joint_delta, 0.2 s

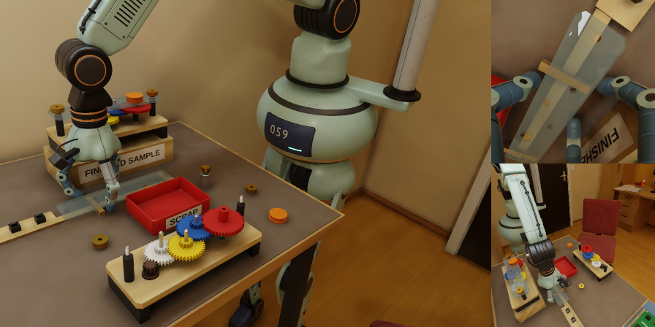R joints 14 53 84 3 39 83, 543 -143 18, -1 1 -100, -16 -99 -1, 66, tips 0 -48 147, 31 20 146, -33 20 146. Torso joints 305. Base. Camera 902 434 452, -73 -49 -48, -60 80 10

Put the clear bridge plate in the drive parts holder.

R500494502500504500522t500495500i512505500m489505500 B500500500
